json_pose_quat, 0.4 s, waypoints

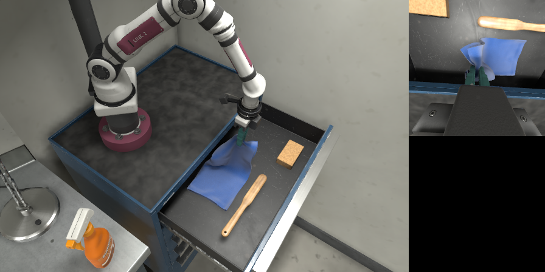R 374 -109 151, -4 2 -100, -71 -70 2, 8. Camera 145 -693 920, 11 63 -77, 99 -17 1
{"arm": {"position": [0.374, -0.109, 0.151], "rotation": [0.001, -0.923, 0.384, 0.024], "gripper": 0.008}}

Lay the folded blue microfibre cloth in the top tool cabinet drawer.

{"arm": {"position": [0.417, -0.035, 0.068], "rotation": [0.022, -0.923, 0.381, 0.055], "gripper": 0.005}}
